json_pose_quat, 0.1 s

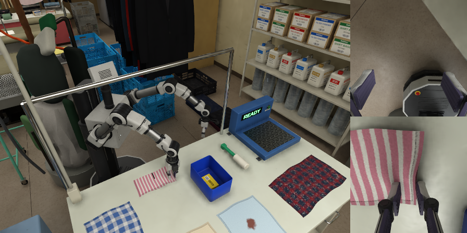R 576 -306 837, -3 -2 -100, 77 63 -4, 24. L 679 248 718, 0 0 -100, 0 -100 0, 96. Camera 833 -1102 1890, -22 77 -60, 97 26 -2
{"right": {"position": [0.576, -0.306, 0.837], "rotation": [0.009, -0.428, -0.903, 0.017], "gripper": 0.024}, "left": {"position": [0.679, 0.248, 0.718], "rotation": [0.000, 1.000, 0.000, 0.000], "gripper": 0.096}}

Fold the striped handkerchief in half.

{"right": {"position": [0.576, -0.307, 0.836], "rotation": [-0.003, -0.429, -0.903, -0.006]}, "left": {"position": [0.680, 0.248, 0.718]}}
